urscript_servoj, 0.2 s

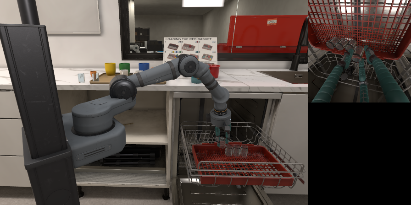R joints -20 41 65 72 8 34 -142, 715 -106 416, 28 4 -96, -95 -13 -28, 42. Torso joints 590. Base. Camera -113 -624 958, 55 77 -33, 81 -58 0
servoj([-0.3419, 0.7232, 1.1385, 1.2645, 0.1401, 0.5896, -2.4759])
rq_move(172)
set_torso([0.590])
set_base([0.000, 0.000, 0.0000])

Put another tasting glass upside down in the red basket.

servoj([-0.3341, 0.7138, 1.1908, 1.2402, 0.1673, 0.5572, -2.4877])
rq_move(250)
set_base([0.000, 0.000, -0.0004])
